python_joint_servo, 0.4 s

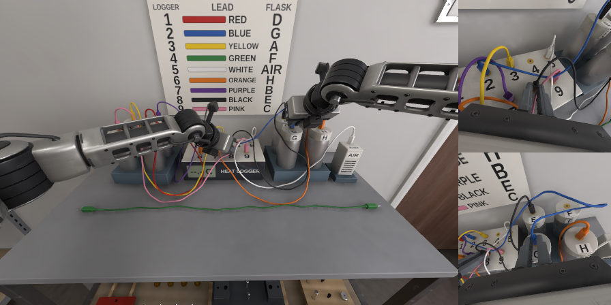R joints 115 47 -107 99 -114 59 60, 609 -219 999, 76 2 -65, 3 -100 0, 11. L joints 87 20 -89 79 -116 44 32, 631 -27 902, 61 -47 -64, -60 -80 0, 11. Torso joints 296. Base. Head -3 31. Camera 130 -4 1192, 85 -4 -52, -4 -100 0
right.servo_j([2.002, 0.825, -1.864, 1.729, -1.997, 1.029, 1.042])
right.gripper.move(0.011)
left.servo_j([1.525, 0.350, -1.545, 1.373, -2.025, 0.773, 0.550])
left.gripper.move(0.011)
torso.move(0.296)
base.move(0.000, 0.000, 0.000)
head.move(-0.044, 0.550)

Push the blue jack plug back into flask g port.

right.servo_j([2.035, 0.824, -1.837, 1.702, -1.954, 1.056, 0.993])
right.gripper.move(0.000)
left.servo_j([1.524, 0.347, -1.548, 1.366, -2.027, 0.775, 0.550])
left.gripper.move(0.000)
head.move(-0.042, 0.551)
